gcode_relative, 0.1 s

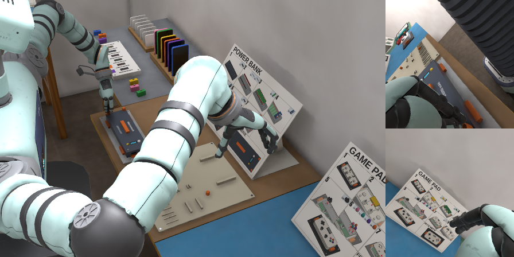R 480 -221 488, 0 0 -100, 100 0 0, 81, tips 13 -10 103, 18 89 104, 3 89 105. L 253 556 52, 0 0 -100, -21 98 0, 0, tips 12 -38 104, 20 -41 105, 5 -44 105. Base. Camera 218 -818 1064, 20 75 -63, 97 -24 2

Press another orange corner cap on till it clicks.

T1 G91 G1 X-0.5 Y-0.5 Z0.1
T2 G91 G1 X-0.5 Y-0.3 Z0.6
